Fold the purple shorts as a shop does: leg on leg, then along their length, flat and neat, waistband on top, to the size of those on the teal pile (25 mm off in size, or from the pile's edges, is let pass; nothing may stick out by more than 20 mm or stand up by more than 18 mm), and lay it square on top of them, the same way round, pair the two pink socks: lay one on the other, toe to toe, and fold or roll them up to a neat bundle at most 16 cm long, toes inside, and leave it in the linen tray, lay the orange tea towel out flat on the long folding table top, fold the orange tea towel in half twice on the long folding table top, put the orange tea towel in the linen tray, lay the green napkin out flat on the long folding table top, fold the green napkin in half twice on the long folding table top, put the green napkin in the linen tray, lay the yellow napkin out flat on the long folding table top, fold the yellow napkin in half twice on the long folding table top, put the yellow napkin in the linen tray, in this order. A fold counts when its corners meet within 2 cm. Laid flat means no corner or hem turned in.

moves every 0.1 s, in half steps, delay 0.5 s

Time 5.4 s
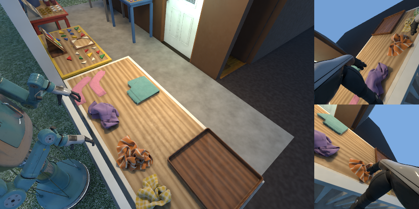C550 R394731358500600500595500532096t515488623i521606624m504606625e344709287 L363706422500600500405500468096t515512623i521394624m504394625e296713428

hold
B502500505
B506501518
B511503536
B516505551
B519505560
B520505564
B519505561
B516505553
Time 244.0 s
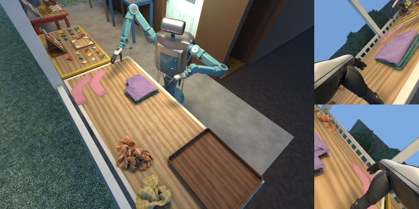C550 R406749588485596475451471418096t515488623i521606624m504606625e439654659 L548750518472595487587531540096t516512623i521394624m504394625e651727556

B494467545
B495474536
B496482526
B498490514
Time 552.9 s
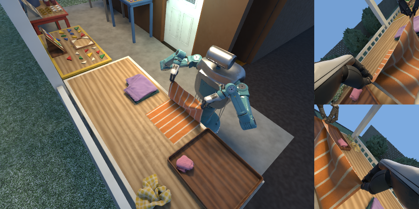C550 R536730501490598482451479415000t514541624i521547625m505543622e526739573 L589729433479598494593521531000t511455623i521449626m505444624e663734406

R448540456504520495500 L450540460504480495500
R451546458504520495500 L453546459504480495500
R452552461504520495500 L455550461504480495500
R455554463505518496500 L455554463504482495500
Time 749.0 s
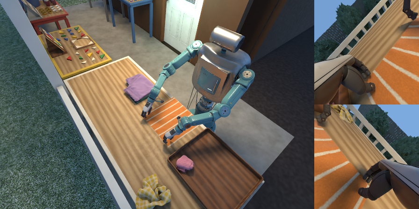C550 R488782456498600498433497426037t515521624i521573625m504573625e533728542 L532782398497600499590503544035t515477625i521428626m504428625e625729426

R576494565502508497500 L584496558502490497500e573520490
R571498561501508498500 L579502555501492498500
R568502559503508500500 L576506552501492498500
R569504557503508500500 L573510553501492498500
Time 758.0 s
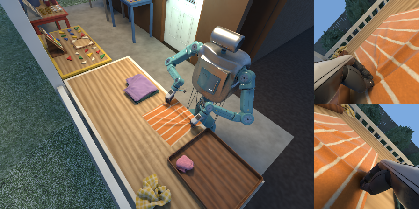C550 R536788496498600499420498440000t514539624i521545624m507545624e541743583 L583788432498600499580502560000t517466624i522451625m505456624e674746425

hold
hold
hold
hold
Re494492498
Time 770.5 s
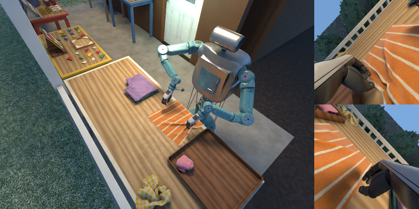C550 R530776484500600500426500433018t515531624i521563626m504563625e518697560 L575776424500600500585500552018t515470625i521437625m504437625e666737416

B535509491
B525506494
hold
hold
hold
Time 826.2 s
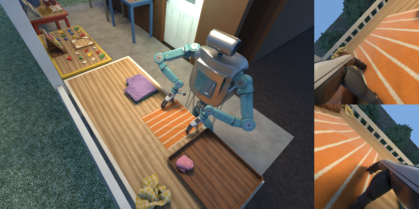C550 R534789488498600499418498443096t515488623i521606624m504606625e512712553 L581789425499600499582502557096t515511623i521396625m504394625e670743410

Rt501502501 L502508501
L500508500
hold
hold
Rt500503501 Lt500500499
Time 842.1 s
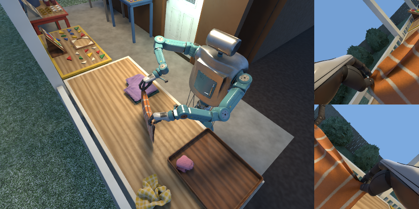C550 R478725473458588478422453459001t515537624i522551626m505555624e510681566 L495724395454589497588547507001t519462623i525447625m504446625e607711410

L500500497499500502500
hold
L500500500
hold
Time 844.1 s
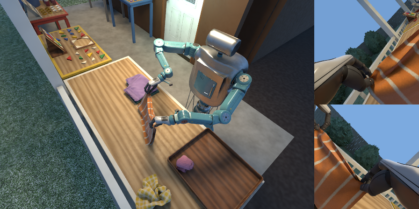C550 R492736476458588477423452457001t515537624i522551626m505555624e509688565 L503737397452588498588548504001t519462623i525447625m504446624e617721406

R544532505501504498500 L542530507
R544532505500504500500e501522466 L542532507
R544534505500504500500 L544534505
R542534504500504500500 L544534505
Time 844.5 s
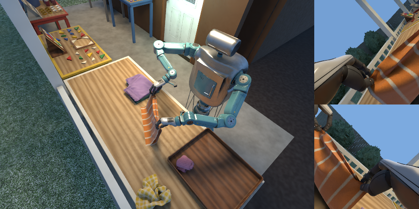C550 R501742477458588476425452455001t515537624i522551626m505555624e509691563 L513742399452588498588548504001t519462623i525447625m504446624e627727403

R542536504500506500500 L542536507502502501500
R542536504500506503500 L541536509500502503500
R540536503499508504500 L541538506500500503500
R539536505498510503500e515540454 L539538505499500504500
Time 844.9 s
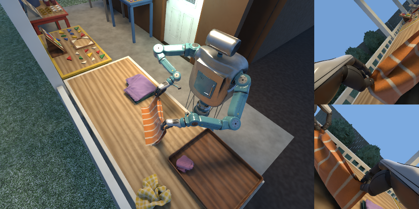C550 R510749478458588477423452458001t515537624i522551626m505555624e509696557 L522749400452588498588548504001t519462623i525447625m504446624e636732402

R539538505498510503500 L536538505499500504500
R539538502498506503500e522554467 L536538505499500504500
R540532493497502500500e535600514 L529530504
R526520499499502502500e553638563 L519520502
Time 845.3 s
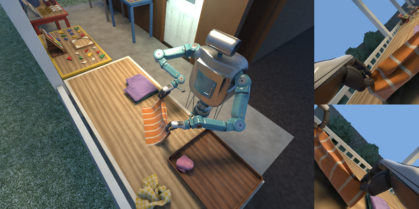C550 R519756479456587478422451461001t515537624i522551626m505555624e511705548 L530756401451587498587549504001t519462623i525447625m504446624e646736403

R500510513502506504500e548610569 L509510502
R490504513
L500500500502500501500
R500500500499500502500
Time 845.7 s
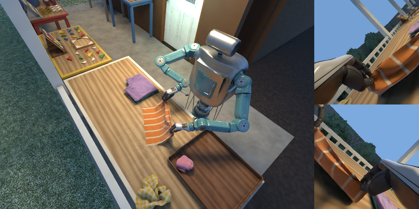C550 R527764479454586479421449466001t515537624i522551626m505555624e516718544 L538764402449586498586551504001t519462623i525447625m504446624e655739405

L500500500500500500500
hold
hold
hold
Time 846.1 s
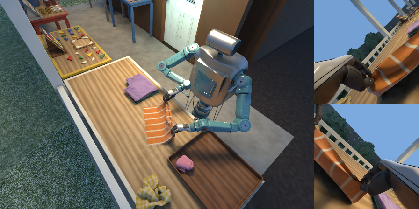C550 R527765480452586481421448467001t515537624i522551626m505555624e522732552 L539765402448586498585552504001t519462623i525447625m504446624e656739405

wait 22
R507508500500502500500 L507508500499500502500
R515518504499504502500e520526500 L516516502
R524528505498506503500e538550509 L523526502499500504500
R528534506498506503500e549560512 L526532505
R529538504499508504500e551558509 L526540505499500504500
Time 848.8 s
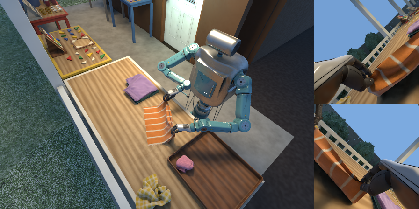C550 R527765481451585481421448468001t515537624i522551626m505555624e522732552 L539765402448586498585552504001t519462623i525447625m504446624e656739405

R528538503499508504500e551550506 L526540502499500504500
R528538503498508506500 L527542500499500504500
R526540502496508505500e544536501 L528542503501500506500
R526542502498506506500e546536502 L525544504500500507500
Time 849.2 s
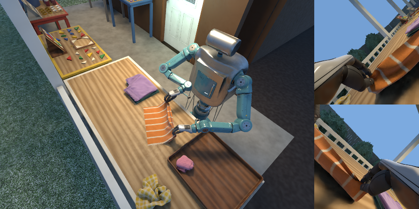C550 R532770482450584481421446471001t515537624i522551626m505555624e529741553 L543770403446584498584554504001t519462623i525447625m504446624e661741406

R523540502498506506500e546534505 L523542502500500507500
R519532502498506506500 L516534502
R510524503e531518506 L512522501499500504500
R504514501499502502500t504526489 L506512502
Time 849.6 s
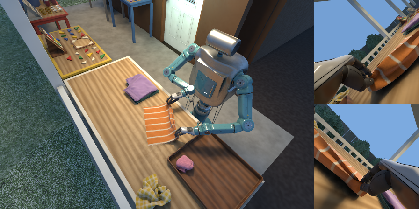C550 R537778482446582484421443477001t514537624i522551626m505555624e538750553 L548778403443582497582557503001t519462623i525447625m504446625e666742408

R502506501
hold
hold
hold
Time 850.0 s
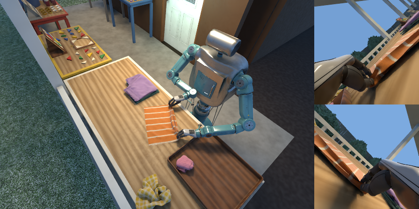C550 R541785482442580485423440480001t514537624i522551626m505555624e546755554 L552785404440580497580560503000t519462623i525447625m504446625e669744410

hold
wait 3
Rt503524490i497482492m500494497 Lt499478491i495515493m500506497
Rt502512495i498494497m499501499 Lt497490496i496506497m500499499
Rt501496500i499510500m499510501e508504506 Lt497506500i499492499m500490500
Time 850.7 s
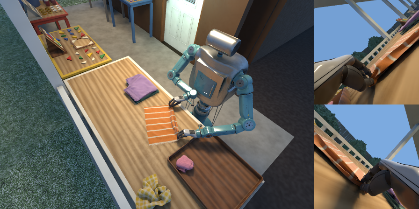C550 R541786483442580485423440481001t514537624i522551626m505555624e547756555 L552786404440580497580561503000t519462623i525447625m504446625e669744410

Rt501487500i499516500m499513501 Lt497514501i500485500m500485501
Rt501485501i500519500m500512501 Lt498516501i500484500m500487501
R500498500t500490500i500511499m500506500 Lt499511501i499490501m500493501
Rt500496500i500503499 Lt500504500i499497500m500498500
Rt500497501 L500500500t500503501i500501500
Li500501500
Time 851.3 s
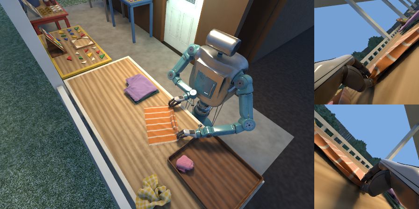C550 R541786483442580485423440481013t515534624i521559626m504564625e548756555 L552786404440580497580561503013t516466623i522439625m504437625e669744410

Rt500497501e506504505
L500500500
Re513508510 Lt499503501
L502500501
Rt500496500
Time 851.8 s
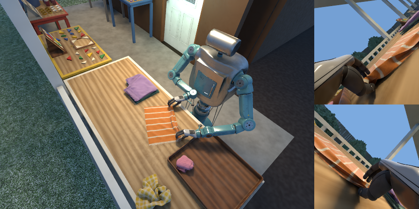C550 R541785483442580485423440481029t515526624i521570625m504570625e548756555 L552785404439580497579561503029t515475624i521431625m504430625e669744410

L500500500t500503500
hold
Rt500496501
R502500501
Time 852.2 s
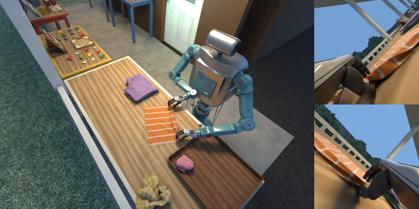C550 R541785483442580485423440481029t515525624i521569625m504570625e550757557 L552785404439580497579561503030t515475625i521430625m504430625e669744410

R504498505502494497500e507502518 L507500500
R510498510505486494500e509502537 L517498500
R514496515504478491500e505498554 L526496502
R517492518505470486500e496492562 L529494504t500501500
R514488515506466485500 L526490505t500499500
R507484510508466486500t500502499 L522486507501500498500t500498500
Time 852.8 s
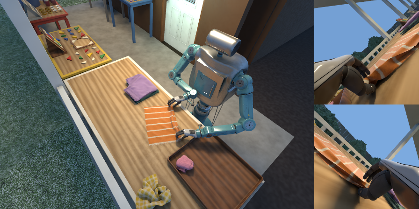C550 R541785483442580484422440479030t515524624i521569625m504570625e551758558 L553785404440580497580561503031t515476624i521430625m504430625e670744410

R500482507508466486500 L514480508502496491500
R494478505510466487500 L508474509502494484500
R490474507510466490500t500501500 L504468511503492482500
R487470510510466490500 L503464510502492481500
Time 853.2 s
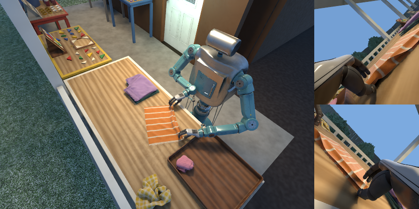C550 R545784486454586478423449462033t515522625i521569625m504570625e550756570 L558784405440580497580561503032t515478625i521430625m504430625e676742411

R485466514510466487500 L500460513502492481500
R482464514510466487500 L496456515502492481500
R483468512509472492500 L493462512502494484500
R486474509508480493500 L493472510501496488500
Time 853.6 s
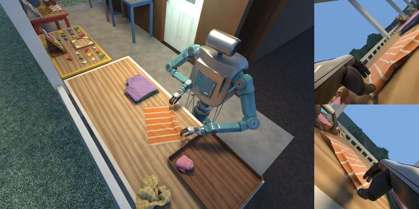C550 R545780487467591474431459440031t515524624i521569625m504570625e540748578 L561779407447585496585553507030t515476625i521430625m504430625e678744414

R491484506504488495500 L495484506
hold
hold
hold
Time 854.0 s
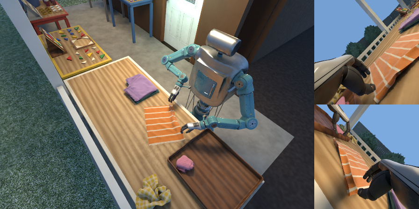C550 R542773490480595475445468423031t515524624i521569625m504570625e530735586 L561771409459591495590542512030t515476625i521430625m504430625e674746415

hold
B499496505
B498487517
B498476531
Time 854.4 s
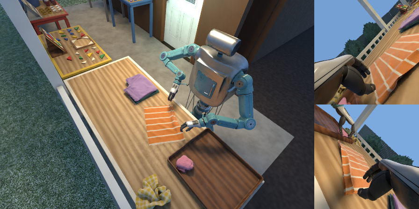C550 R541771491484596476448471420031t515524624i521569625m504570625e528730588 L560769410461592495591539513030t515476625i521430625m504430625e672747414

B498466544
B497457555
B497450564
B497446570
B497444573
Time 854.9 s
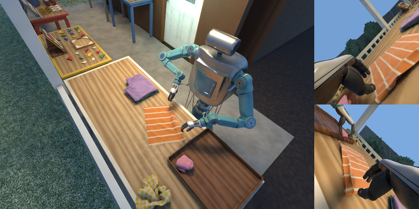C550 R540771491485596475452471417031t515524624i521569625m504570625e522731588 L563769411461592493590539517030t515476625i521430625m504430625e675747421

B497444574
B497446571
B497450565
B497456557
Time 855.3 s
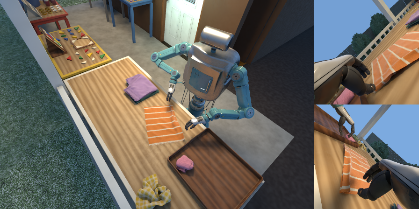C550 R535771491490596472468471410031t515524624i521569625m504570625e499731583 L573769417463592486585539534030t515476625i521430625m504430625e680746447

B498464547
B498473535
B498484522
hold
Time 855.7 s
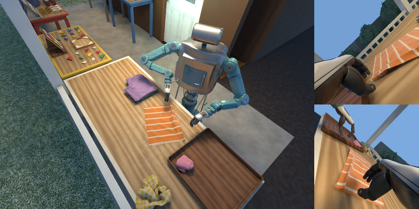C550 R529771490496596471488471405031t515524624i521569625m504570625e475731572 L582769426467592478576539551030t515476625i521430625m504430625e681746478

hold
hold
hold
hold
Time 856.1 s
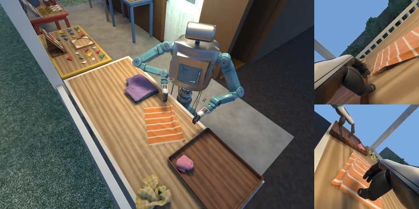C550 R526771489499596471499471404031t515524624i521569625m504570625e463731564 L585769431470592475570539560030t515476625i521430625m504430625e678747494

hold
R498500496t500499500i500501500m500501500 L497500500t500501500
R488498483503500500500t500493500i500507500m500507500 L485500504504492498500t500506500i500494500m500494500
R474496468504500501500t500488500i500512500m500512500 L471500508505484496500t500512500i500488500m500489500
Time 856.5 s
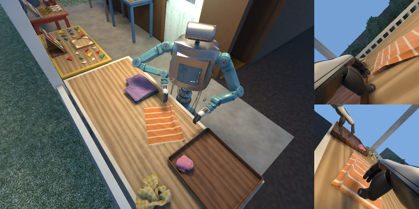C550 R526771488499596471499471404031t515524624i521569625m504570625e464731564 L586769431470592475570539560030t515476625i521430625m504430625e678747494

R461496448507498500500t500484500i500516500m500516500 L456500512508476493500t500516500i500484500m500484500
R454498435510498500500t500482500i500517500m500517500 L445500513510470493500t500518500i500483500m500483500
R449498429510498500500t500482500i500517500m500517500 L439502514512466491500t500518500i500483500m500483500
R450498427510498500500t500483499i500514500m500517500 L442506514512464491500t500518499i500484500m500483500
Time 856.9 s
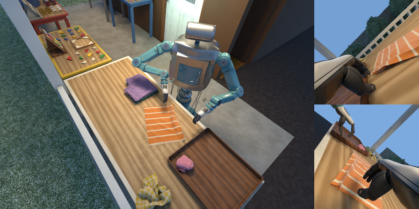C550 R526771487499596471499471404034t515522624i521571625m504572625e463730563 L585769431471592475569538561033t515477625i521429625m504429625e676748495

R453498429511498498500t500488499m500512500e495472461 L442508514512464491500i500491500m500487500
R456496432510496497500i500505500 L442510514512466491500i500494499e403506492
R458498436508496499500i500504500 L445510513513466492500e417494480
R464502438509494502500 L448512513514466495500e424488478
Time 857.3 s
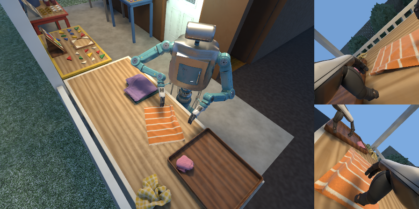C550 R516771475499597478501478403076t515502625i521593625m504593625e461725558 L575769434480595477557530577075t515498625i521408626m504408625e658757496

R466506439509494502500 L448512513512466497500e425484483
R467512440509492502500 L448516513512466497500
R467520440509492502500 L448518513514466498500e425482493
R469526442510492500500 L449520514514466498500e431476488
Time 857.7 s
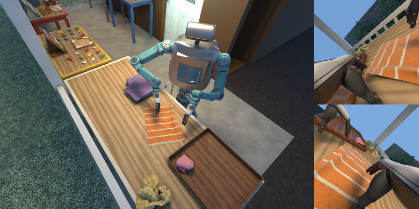C550 R507770461501599485503485401096t515489624i521604625m504604626e460720550 L563771437491598482536520591096t515510624i521397625m504396626e638759495

R471528443510492500500 L450522513513466500500e434470488
R471528446509492502500 L452522511513468500500e436466489
R477524458506494502500 L463518509508474499500
R486518472504496501500 L474512508507482498500e464478495
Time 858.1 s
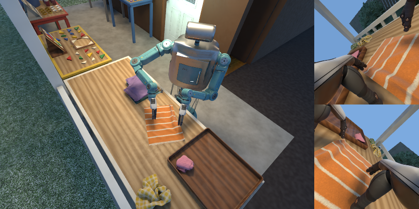C550 R500773449500600492508492401096t515490624i521603625m504604625e463718540 L553775440497599490513510599096t515510624i521396625m504395626e621755493

R494510485 L486506505504490501500
hold
L500500500500500500500
L500500500
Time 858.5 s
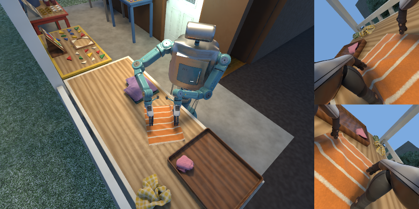C550 R494779438500600499514499401096t515490624i521603625m504604625e468718530 L543779443499600498490502599096t515510624i521396625m504395626e608749491

hold
R502504501 L496504499
R503512502 L490512497e498494493
R503520502499500502500 L487518498498502499500
